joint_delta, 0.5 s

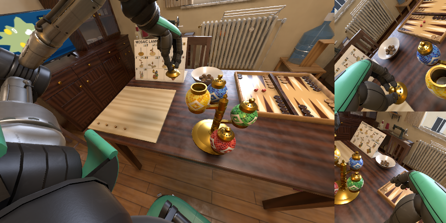R joints 82 64 -39 96 112 -80 -4, 511 -229 347, -10 37 -92, 73 66 19, 96, tips 15 -12 123, 21 106 124, 4 106 125, -13 107 122, -28 104 102. L joints 126 78 -83 127 86 -87 47, 446 258 320, 0 0 -100, -100 3 0, 7, tips 15 -36 124, 24 -58 125, 6 -58 125, -10 -43 56, -22 -42 51. Torso joints 191. Base. Head 35 37. Camera 153 51 477, 52 46 -72, 57 -81 -11

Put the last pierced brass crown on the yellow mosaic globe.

R504498501500499498503500t500500500 L509362526504541505554493t501490497i499505499m500505498r500500500l501501501 T498 B500500500
